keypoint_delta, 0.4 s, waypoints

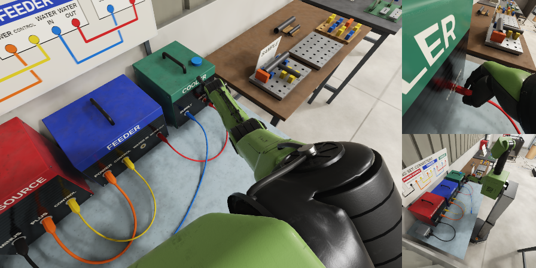R 42 726 635, -39 91 11, 69 22 69, 17, tips 15 30 124, 23 63 125, 6 61 125, -10 40 66. Base. Head -33 58. Camera 800, 0 85 53, 100 0 0

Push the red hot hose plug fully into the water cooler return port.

R500500500512504512489497489t501515495i499492498m500493497r500500498 B500500500
